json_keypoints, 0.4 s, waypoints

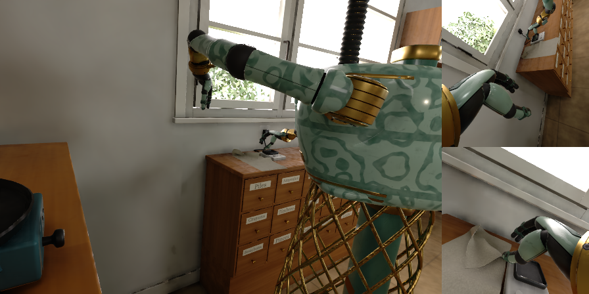R 245 -586 831, 59 -8 -80, 50 -74 44, 34, tips 13 16 105, 18 63 105, 4 63 105. L 432 -104 1035, 0 1 -100, -9 100 1, 46, tips 13 -9 105, 17 -69 105, 3 -69 105. Camera 217 682 1088, 19 -96 -22, -98 -21 7
{"right": {"points": [174.7, -576.0, 928.0, 231.8, -565.7, 819.6, 258.9, -605.6, 843.3], "thumb": [12.6, 16.2, 104.6], "index": [17.6, 62.6, 105.0], "middle": [3.6, 62.6, 105.3]}, "left": {"points": [432.1, -104.4, 1155.1, 428.9, -70.5, 1035.3, 434.8, -136.7, 1034.8], "thumb": [12.8, -9.5, 105.0], "index": [17.4, -68.5, 105.3], "middle": [3.4, -68.5, 105.0]}}

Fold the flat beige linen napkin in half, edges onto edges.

{"right": {"points": [175.7, -561.1, 921.2, 231.7, -567.4, 811.8, 264.4, -596.7, 843.7], "thumb": [12.7, 15.6, 104.6], "index": [17.6, 62.7, 105.0], "middle": [3.7, 62.6, 105.3]}, "left": {"points": [431.9, -104.5, 1155.2, 428.8, -70.7, 1035.4, 434.7, -136.8, 1034.9], "thumb": [13.0, -9.6, 105.0], "index": [17.4, -68.4, 105.3], "middle": [3.4, -69.4, 105.5]}}
